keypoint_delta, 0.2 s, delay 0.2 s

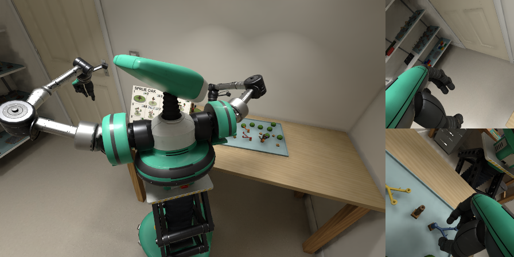R 157 740 985, 0 100 1, -11 1 -99, 15, tips 15 26 124, 15 68 125, 6 44 74, -10 40 66, -21 39 59. L -541 505 872, 0 100 0, 74 0 -67, 45, tips 15 -16 124, 24 -76 125, 6 -77 125, -10 -40 66, -21 -39 59. Base. Camera 835, 2 63 77, 100 -3 0

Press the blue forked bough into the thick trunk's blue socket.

R501531478492501497507500497t500500500i500500500m500500500r500500500l500500500 L500499500503500498497500504t500500500i500500500r500500500l500500500 B500500500
